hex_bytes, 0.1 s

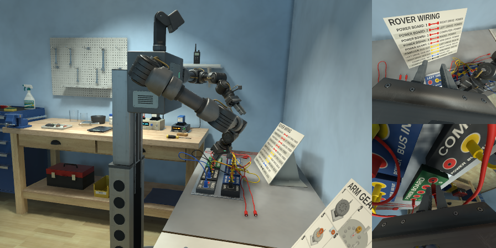R 179 446 1455, -32 82 48, -84 0 -54, 11. L 353 184 1596, 57 70 -42, -59 0 -81, 32. Base. Camera 513, 1 16 99, 100 -3 0

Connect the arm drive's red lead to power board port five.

7FA7FE80580B8037F7FFF800800800800800800B47800800800
